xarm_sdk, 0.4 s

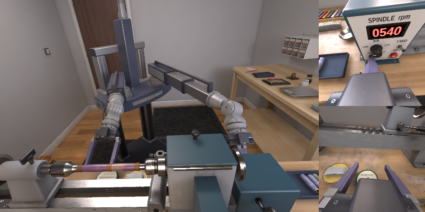R 534 -551 74, 57 -68 -46, -77 -64 0, 80. L 899 -214 35, 56 -55 -62, -71 -71 0, 0. Camera 976 -635 491, -67 58 -46, 68 73 -7
right.set_servo_cartesian([533.7, -550.7, 73.9, 179.7, -62.9, -49.9])
right.set_gripper_position(850)
left.set_servo_cartesian([898.6, -214.2, 35.2, -179.9, -51.8, -44.9])
left.set_gripper_position(0)

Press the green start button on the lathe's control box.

right.set_servo_cartesian([533.9, -550.9, 73.7, 179.7, -62.9, -49.9])
left.set_servo_cartesian([888.8, -204.6, 35.5, -179.9, -52.3, -45.0])
left.set_gripper_position(149)
